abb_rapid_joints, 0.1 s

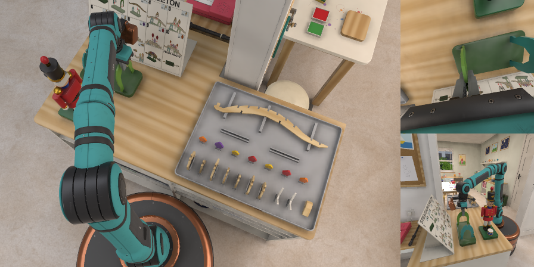R joints -30 6 103 0 71 30, 613 324 132, 0 0 -100, -1 100 0, 6. Base. Camera 135 -189 1146, 32 13 -94, 39 -92 1
MoveAbsJ [-30.4,5.5,102.8,0.0,71.4,29.7], vmax, fine, tool0;
g_MoveTo 5.7;
Set_base [0.0,0.0,0.0];

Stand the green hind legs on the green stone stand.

MoveAbsJ [-30.5,5.6,102.8,0.0,71.5,29.7], vmax, fine, tool0;
g_MoveTo 21.7;
